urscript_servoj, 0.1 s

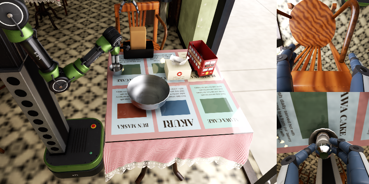R joints -25 5 118 36 -101 129, 425 8 70, 0 -1 -100, -1 -100 1, 30, tips 0 -24 144, 12 24 147, -12 22 146. L joints 42 68 12 -27 -110 -44, 529 683 84, 0 0 -100, -100 0 0, 126, tips 0 75 145, 12 -74 147, -12 -74 147. Torso joints 771. Camera 485 -945 813, 5 69 -72, 100 -7 0
servoj([-0.4311, 0.0786, 2.0621, 0.6294, -1.7573, 2.2515]) # right
rq_move(195) # right
set_thumb([0.000, -0.024, 0.144]) # right
set_index([0.012, 0.024, 0.147]) # right
set_middle([-0.012, 0.022, 0.146]) # right
servoj([0.7277, 1.1847, 0.2119, -0.4717, -1.9175, -0.7697]) # left
rq_move(0) # left
set_thumb([0.000, 0.075, 0.145]) # left
set_index([0.012, -0.074, 0.147]) # left
set_middle([-0.012, -0.074, 0.147]) # left
set_torso([0.771])

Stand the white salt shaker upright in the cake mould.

servoj([-0.4335, 0.0701, 2.0572, 0.6271, -1.7453, 2.2450]) # right
rq_move(225) # right
set_thumb([0.000, -0.004, 0.137]) # right
set_index([0.012, 0.006, 0.141]) # right
set_middle([-0.012, 0.006, 0.141]) # right
